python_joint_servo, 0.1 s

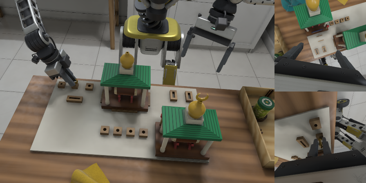R joints 69 88 -91 113 -74 60 -74, 329 -327 45, 0 42 -91, -100 0 -1, 16. L joints 109 50 -88 125 -85 82 -134, 395 129 258, 30 -17 -94, -50 -87 0, 110. Torso joints 375. Base. Camera 925 -79 701, -65 2 -76, -4 100 6
right.servo_j([1.197, 1.533, -1.589, 1.970, -1.297, 1.052, -1.299])
right.gripper.move(0.016)
left.servo_j([1.901, 0.874, -1.544, 2.176, -1.485, 1.430, -2.338])
left.gripper.move(0.110)
torso.move(0.375)
base.move(0.000, 0.000, 0.000)

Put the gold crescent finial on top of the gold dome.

right.gripper.move(0.000)
